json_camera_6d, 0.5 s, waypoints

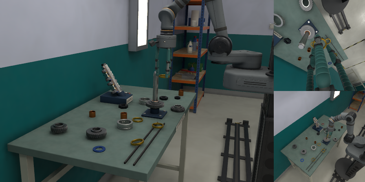R 143 -90 1427, -3 97 26, 97 9 -24, 55. Base. Camera 516, 2 -97 -25
{"arm": {"position": [0.143, -0.090, 1.427], "rotation": [0.257, -0.240, 0.936, 0.966, 0.094, -0.241], "gripper": 0.055}, "base": [0.000, 0.000, 0.000]}

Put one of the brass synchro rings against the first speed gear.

{"arm": {"position": [0.112, -0.141, 1.468], "rotation": [0.260, -0.240, 0.935, 0.965, 0.088, -0.246], "gripper": 0.046}, "base": [0.000, 0.000, 0.000]}
